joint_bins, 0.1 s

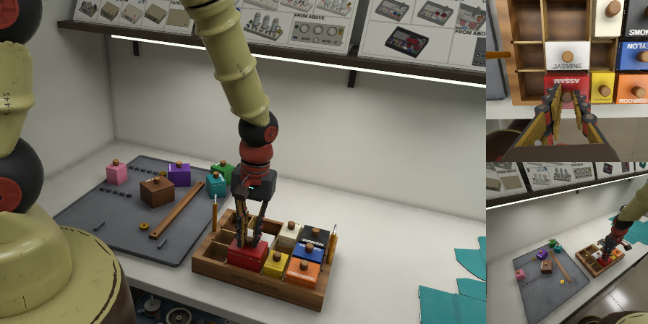R joints 8 10 41 102 0 28 -34, 498 -64 980, 0 0 -100, 45 -89 0, 18. Torso joints 344. Base. Camera -55 -549 1545, 65 61 -45, 71 -70 6

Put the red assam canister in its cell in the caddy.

128 129 129 128 128 127 128 1 128 128 128 128
